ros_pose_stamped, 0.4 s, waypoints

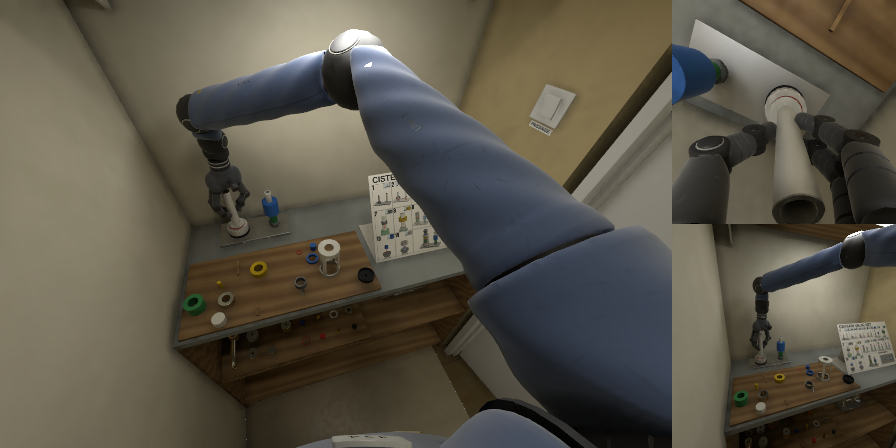R 884 212 943, 4 7 -100, -49 87 4, 16, tips 0 -19 176, 15 22 178, -15 17 177. Camera 139 -17 1541, 70 -14 -70, -19 -98 0
pose: {position: {x: 0.8844, y: 0.2123, z: 0.9425}, orientation: {x: -0.252, y: 0.967, z: 0.028, w: 0.027}}
gripper: {position: 0.0158}
thumb: {thumb_x: 0.0000, thumb_y: -0.0190, thumb_z: 0.1763}
index: {index_x: 0.0152, index_y: 0.0216, index_z: 0.1781}
middle: {middle_x: -0.0152, middle_y: 0.0171, middle_z: 0.1769}

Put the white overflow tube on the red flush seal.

pose: {position: {x: 0.8846, y: 0.2119, z: 0.9424}, orientation: {x: -0.252, y: 0.967, z: 0.028, w: 0.029}}
thumb: {thumb_x: 0.0000, thumb_y: -0.0201, thumb_z: 0.1763}
index: {index_x: 0.0152, index_y: 0.0226, index_z: 0.1780}
middle: {middle_x: -0.0152, middle_y: 0.0180, middle_z: 0.1768}
